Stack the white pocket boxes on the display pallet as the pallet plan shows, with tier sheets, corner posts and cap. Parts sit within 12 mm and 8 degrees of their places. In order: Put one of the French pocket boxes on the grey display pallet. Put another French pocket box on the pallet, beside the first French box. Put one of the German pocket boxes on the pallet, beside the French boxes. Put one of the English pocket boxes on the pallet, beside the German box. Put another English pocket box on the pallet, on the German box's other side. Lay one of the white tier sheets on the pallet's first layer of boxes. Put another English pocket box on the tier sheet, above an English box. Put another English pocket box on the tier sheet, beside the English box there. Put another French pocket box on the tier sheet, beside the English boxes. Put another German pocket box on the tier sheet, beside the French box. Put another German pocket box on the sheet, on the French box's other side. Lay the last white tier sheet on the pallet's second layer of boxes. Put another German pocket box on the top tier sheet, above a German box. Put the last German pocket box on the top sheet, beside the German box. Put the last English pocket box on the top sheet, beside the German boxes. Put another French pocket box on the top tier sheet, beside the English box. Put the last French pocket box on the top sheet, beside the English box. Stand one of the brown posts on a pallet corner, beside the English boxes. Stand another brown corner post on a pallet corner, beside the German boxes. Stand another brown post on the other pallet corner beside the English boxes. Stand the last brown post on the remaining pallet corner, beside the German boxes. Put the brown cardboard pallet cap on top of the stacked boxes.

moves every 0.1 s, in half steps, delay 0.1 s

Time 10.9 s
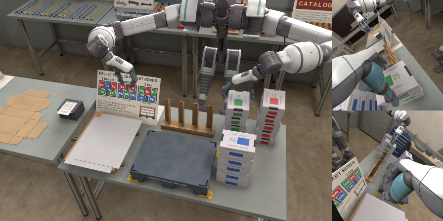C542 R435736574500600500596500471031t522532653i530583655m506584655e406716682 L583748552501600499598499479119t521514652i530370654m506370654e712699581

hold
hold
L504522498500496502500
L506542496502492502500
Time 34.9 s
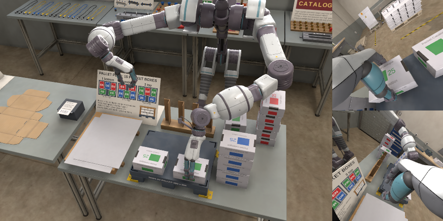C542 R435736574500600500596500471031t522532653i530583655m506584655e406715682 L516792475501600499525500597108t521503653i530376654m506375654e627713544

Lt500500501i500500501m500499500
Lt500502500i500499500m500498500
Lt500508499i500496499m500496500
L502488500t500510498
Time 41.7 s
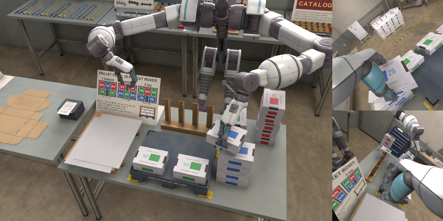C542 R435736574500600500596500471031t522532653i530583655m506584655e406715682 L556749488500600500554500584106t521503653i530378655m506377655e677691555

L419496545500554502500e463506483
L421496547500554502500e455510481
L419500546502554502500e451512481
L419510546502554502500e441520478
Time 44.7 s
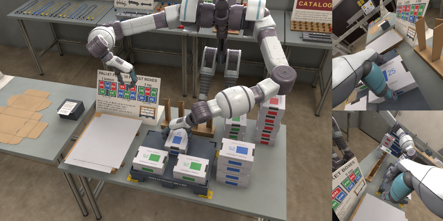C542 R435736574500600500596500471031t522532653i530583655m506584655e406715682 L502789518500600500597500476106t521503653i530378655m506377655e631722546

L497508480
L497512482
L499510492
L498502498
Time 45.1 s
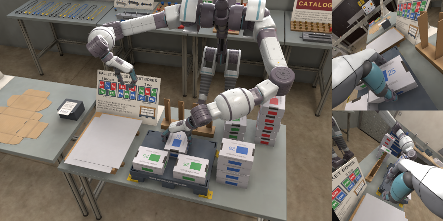C542 R435736574500600500596500471031t522532653i530583655m506584655e406715682 L501791515500600500597500476106t521503653i530378655m506377655e630724546

hold
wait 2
L500498502t501475502i499516503m501510501
Lt500493501i500505501m500503500
Lt500501500i500500501m500499500
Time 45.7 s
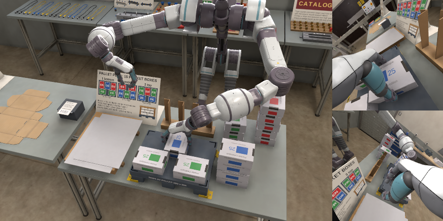C542 R435736574500600500596500471031t522532653i530583655m506584655e406715682 L501792515500600499597500476107t521504653i530377655m506376655e629724546

Li500499500
Lm500499500
L502500500500500500500t500499501i500502501m500499500
Lt501500501i500499500m500496500
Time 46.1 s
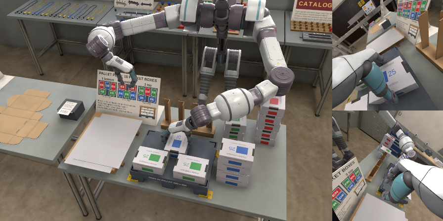C542 R435736574500600500596500471031t522532653i530583655m506584655e406715682 L501791515499600499597501476113t521508653i530374655m506375655e629724547

Lt501504500i500496499m500495500
L500492500t501505499i500496499
L502472500t501505499i500497499e506480496
L510446503t500502499e517464493
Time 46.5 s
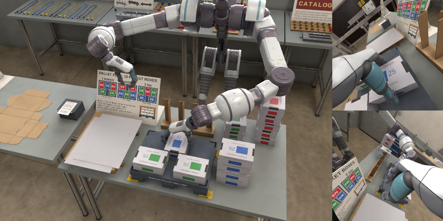C542 R435736574500600500596500471031t522532653i530583655m506584655e406715682 L502791515499600499597501476119t521511653i530372654m506371655e630724547

L530426506i500499500e538458495
L555424516e564460498
L585432522i500501500e590464504
L606446527502502500500e609472514
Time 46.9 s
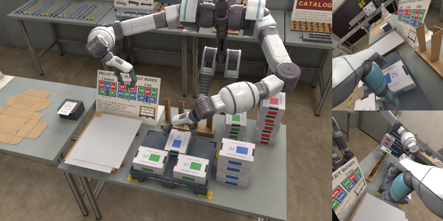C542 R434736574500600500596500471031t522532653i530583655m506584655e406715682 L507778516499600499597501476119t522514651i530370653m506370655e637717545

L616452530e619478522
L618454532502502500500e616478528
L618456532502502498500e614480534
L618456532e612478540
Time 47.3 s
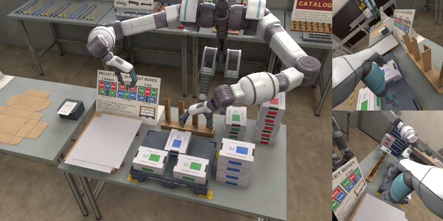C542 R435736574500600500596500471031t522532653i530583655m506584655e406715682 L526769522498600498597501475119t522514651i530371653m506370655e660711549

L618456532502502498500e605476543
L618456532e603476549
L618456532504502498500e600482555
L618456532504502498500e598482561
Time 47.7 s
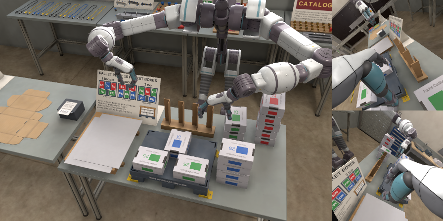C542 R435736574500600500596500471031t522532653i530583655m506584655e406715682 L553759529499600498597501474119t522514651i530371653m506370655e683706558

L618456530e598482567
L618456530502502498500e591480570
L620458532502504498500e589482576
L622462532e583484580
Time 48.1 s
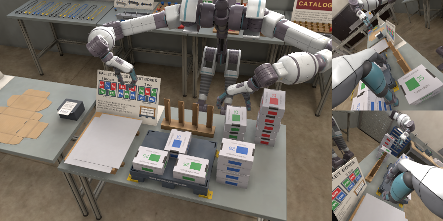C542 R435736574500600500596500471031t522532653i530583655m506584655e406715682 L577750536499600499596501473119t522514651i530371653m506370655e703703572

L624472533e582488588
L624480533502502498500e580490594
L626486535e575488599
L622494534
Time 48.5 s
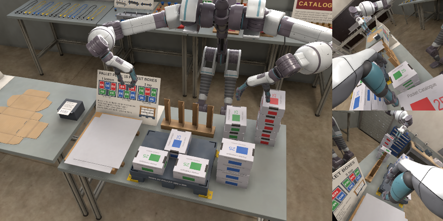C542 R435736574500600500596500471031t522532653i530583655m506584655e406715682 L602743542499600498596501471119t522514651i530371653m506370655e721700590

L616500530502502498500
L598508527
L573522519
L545524511
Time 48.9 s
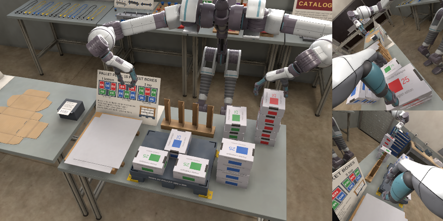C542 R435736574500600500596500471031t522532653i530583655m506584655e405715682 L625743549499600498595501470119t522514651i530371653m506370655e733698610

L522516504
L506506500
hold
hold
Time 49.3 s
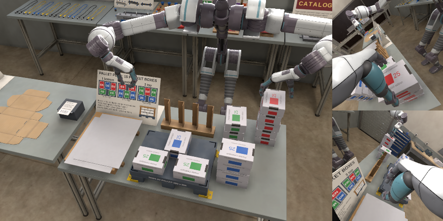C542 R435736574500600500596500471031t522532653i530583655m506584655e406715682 L631746551499600499595501470119t522514651i530371653m506370655e735698615

hold
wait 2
L500502498
hold
hold
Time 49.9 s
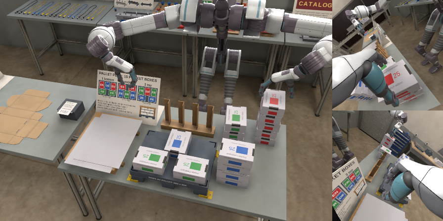C542 R435736574500600500596500471031t522532653i530583655m506584655e406715682 L631746551499600499595500470119t522514651i530371653m506370655e735698615

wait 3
L498514502500496500500
L496530506502494498500
L496542506502494498500
L496540504500496500500
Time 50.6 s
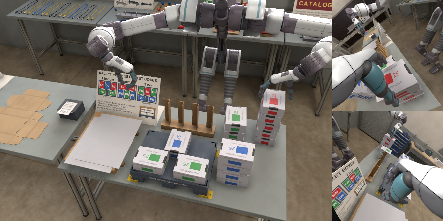C542 R435736574500600500596500471031t522532653i530583655m506584655e406715682 L630749551500600500596500472119t522514651i530371653m506370655e735699615

L500534502
L500524500
L500514500
hold
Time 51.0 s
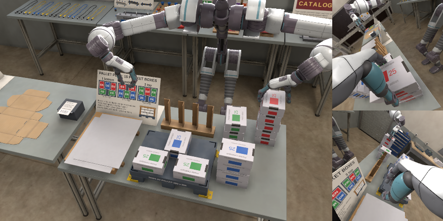C542 R435736574500600500596500471031t522532653i530583655m506584655e406715682 L630756551500600500597500474119t522514651i530371653m506370655e735700616

hold
hold
Lt500491502i500506502m500501500
Lt500488502i500509502m500504500
Li500506501
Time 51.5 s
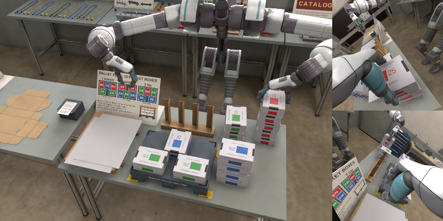C542 R435736574500600500596500471031t522532653i530583655m506584655e405715682 L630757551500600500597500474117t522509653i530373654m506371655e735700616

Lt500499500i500501500m500504499
Li500499500m500504499
Lm500505500
Lt500496501i500503501m500501500
Lt500482503i500512503m500504501
Lt500468502i499520503m500509501
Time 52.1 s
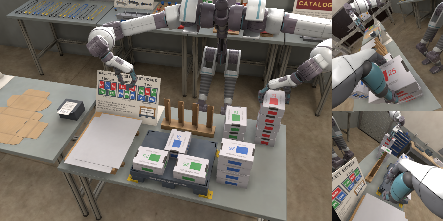C542 R435736574500600500596500471031t522532653i530583655m506584655e406715682 L630757551500600500597500474112t522507653i530374654m506377654e735700616

Lt501461501i499525503m500513501
Lm500513500
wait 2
L488482499
L472464496
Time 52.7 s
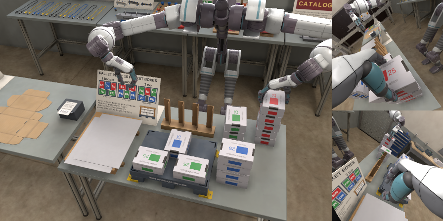C542 R435736574500600500596500471031t522532653i530583655m506584655e406715682 L630757551500600500597500474106t522504654i530378655m506377655e736700616

L438456492
L410462490e461500425
L383476486e448504406
L371488483e437506397
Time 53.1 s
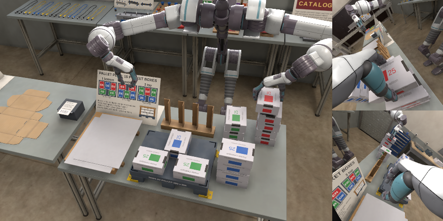C542 R435736574500600500596501471031t522532653i530583655m506584655e406715682 L619751550500600500597500474106t522504654i530378655m506377655e731700607

L365500483e425512393
L365502483e419510396
L363502483e411508400
L363504485e406508405
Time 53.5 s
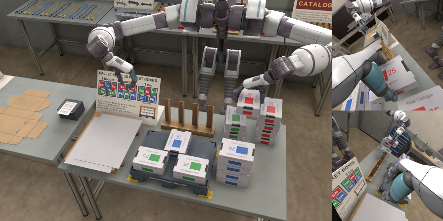C542 R435736574500600500596501471031t522532653i530583655m506584655e406716682 L596750547501600501597499474106t522504654i530378655m506377655e716702585

L363504485e400508411
L365506485e399508419
L365504483e393506424
L365506483e389506430
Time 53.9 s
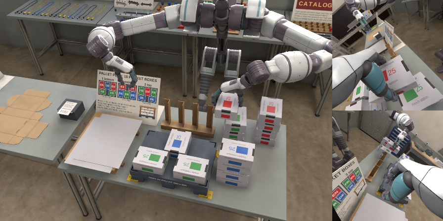C542 R435736574500600500596501471031t522532653i530583655m506584655e406715682 L565752543501600500597499474106t522504654i530378655m506377655e695703566

L365502483e384504438
L365504485e383504446
L365510483e383506454
L367518483500498502500e379508460
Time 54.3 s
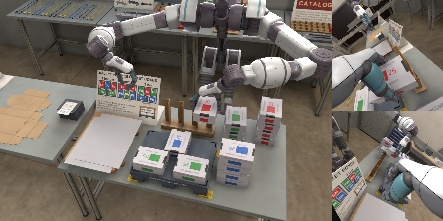C542 R435736574500600500596501471031t522532653i530583655m506584655e406715682 L541754540501600501597499474106t522504654i530378655m506377655e671704552

L369524483e378512468
L369530483e377516475
L371532483e375514481
L371532483e374518489
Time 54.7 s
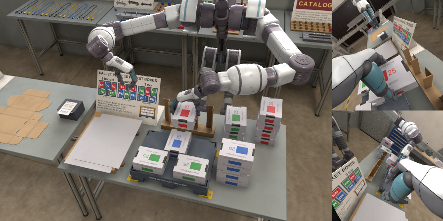C542 R435736574500600500596501471031t522532653i530583655m506584655e406715682 L510760536501600502597499475106t522504654i530378655m506377655e644707545

L371534483e374522497
L371532483e371520505
L377538483e375520511
L389544486e384526518
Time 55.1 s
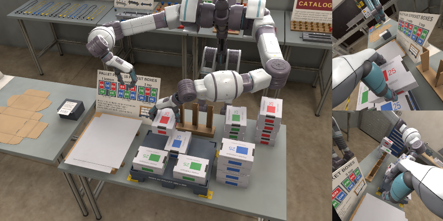C542 R435736574500600500596501471031t522532653i530583655m506584655e406715682 L487766533501600502597499475106t522504654i530378655m506377655e617711544

L417564488e410536520
L448580492e444546520
L478578494e475544514
L496562498e493534510
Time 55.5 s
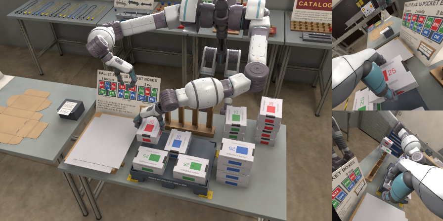C542 R434736574500600500596500471031t522532653i530583655m506584655e406715682 L465780531501600501597499475106t522504654i530378655m506377655e597718549

L504532496e502516502
L502510500
hold
hold
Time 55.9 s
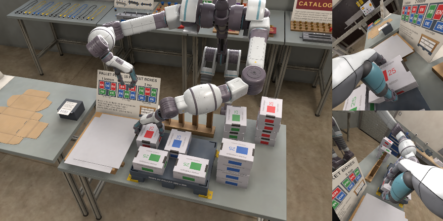C542 R435736574500600500596500471031t522532653i530583655m506584655e406715682 L465789530500600501597500475106t522504654i530378655m506377655e596723550

hold
L502496500
hold
hold
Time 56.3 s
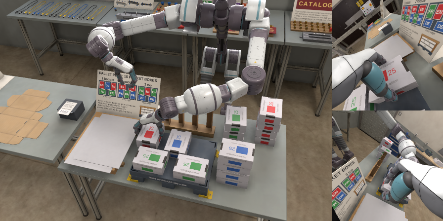C542 R435736574500600500596500471031t522532653i530583655m506584655e406715682 L465790530500600501597500475106t522504654i530378655m506377655e596723550

L511498481500500502500
L518502465t500463500
L519510463500498502500
L509512481
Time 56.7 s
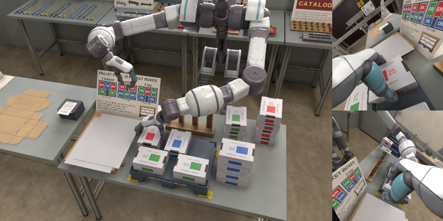C542 R435736574500600500596500471031t522532653i530583655m506584655e406715682 L467790526499600501597501475106t521504653i530378655m506377655e597724550

L505508492
hold
hold
hold
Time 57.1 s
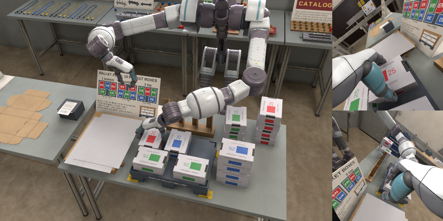C542 R435736574500600500596500471031t522532653i530583655m506584655e406715682 L467792524499600500597501475106t521504653i530378655m506377655e598726550

L500500500t501472502i500517503m500510501
Lt500491501i500506501m500503500
L502498500t500501500i499500500m500499500
Li500500501
Li500500501
L500500500500500498500t500500501i500501501m500499500
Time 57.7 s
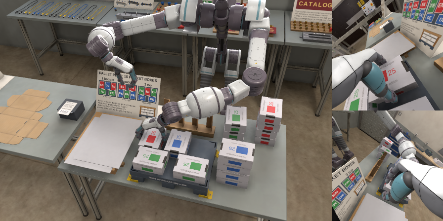C542 R435736574500600500596500471031t522532653i530583655m506584655e406715682 L467792524499600500597501475111t521506653i530374654m506375655e598726550

L500498502499502492500t500502500i500501500m500497500
L498494502495504486500t501506499i500499500m500495500
L494492504493504481500t501507498i500498500
L492490505494504478500t501504499
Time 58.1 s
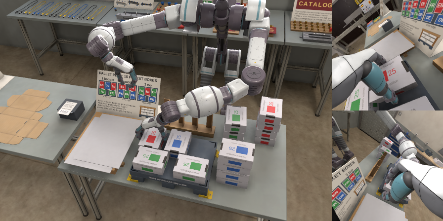C542 R435736574500600500596500471031t522532653i530583655m506584655e406715682 L468791524504600499597496474117t521510653i530372654m506372655e595724550

L494490504494504478500t500501500i500499500e449460509
L496490502493504479500m500499500
L506492498495502488500
L516496495498502494500
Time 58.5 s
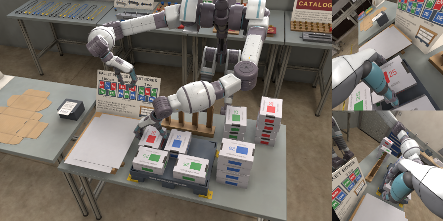C542 R435736574500600500596500471031t522532653i530583655m506584655e406715682 L467789524518598494594481472119t521514652i530370654m506370655e586716552

L523500492
L523498492500500498500i500502501
L512494495
L500490500i500504501
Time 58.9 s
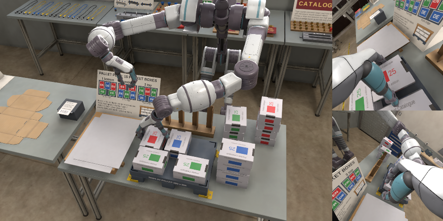C542 R435736574500600500596500471031t522532653i530583655m506584655e406715682 L471789523521598493593478472119t521514652i530368653m506369655e588716551

L496492502
L498496502
hold
Li501496499
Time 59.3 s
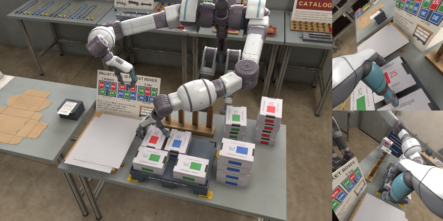C542 R435736574500600500596500471031t522532653i530583655m506584655e406715682 L471788523522597493593477472119t521513652i530374655m506369655e588715551

Li501495499
Li501495498
L500496500i500498499
L502476500
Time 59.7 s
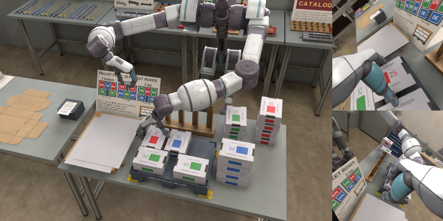C542 R435736574500600500596500471031t522532653i530583655m506584655e406715682 L471788523522597493593477472119t521513652i530372654m506369655e588715551

L508456501e515472491
L530438504500500502500i500496499e543462483
L557438510e576464477
L591448512502500504500e610472472
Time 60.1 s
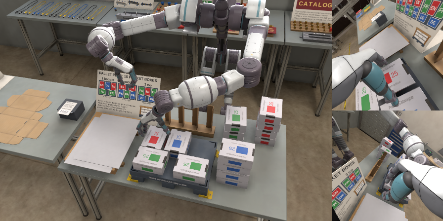C542 R434736574500600500596500471031t522532653i530583655m506584655e406715682 L473780524521597493593478472119t521513652i530373655m506369655e591710549

L617470518504500504500e636486475
L633480519504500504500e650492482
L635480521504500504500e649494492
L635484523506500504500e644498500
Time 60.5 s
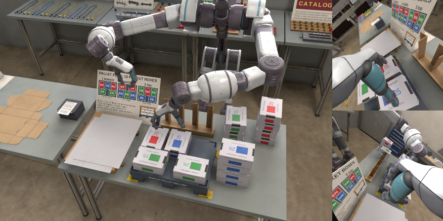C542 R435736574500600500596500471031t522532653i530583655m506584655e406715682 L494772527518598493594481472119t521513652i530370653m506369655e617706544

L635482521506502504500i500501500e644498510
L635482521504502504500e643500520
L635482521504500504500e638496528
L635484521i500499500e636496535
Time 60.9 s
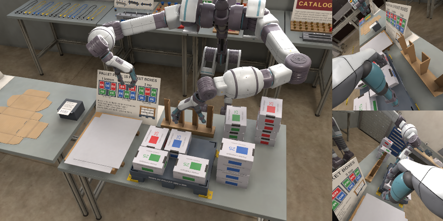C542 R435736574500600500596500471031t522532653i530583655m506584655e406715682 L518769531514599494594485471119t521513652i530371654m506369655e647705546

L635484521506500502500e631496543
L633482521504500504500e631498553
L635484521504500504500e628498561
L635482521504500504500e624498569
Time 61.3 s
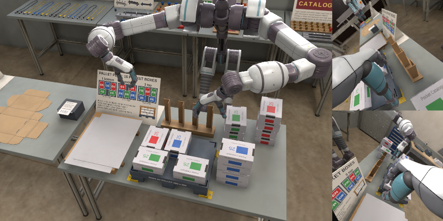C542 R435736574500600500596500471031t522532653i530583655m506584655e406715682 L548765536510599495595489471119t521514652i530370653m506369655e675704554

L637482521e621498577
L637484521504502502500e613496582
L635486521506502504500e610494590
L635486521e604490595
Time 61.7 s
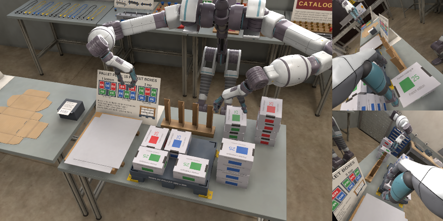C542 R435736574500600500596500471031t522532653i530583655m506584655e406715682 L576761541507600496595492470119t521514652i530370653m506369655e700703570

L637488521504500502500e599492603
L637488521504500504500e589490606
L635490521504500504500
L629494521504500502500
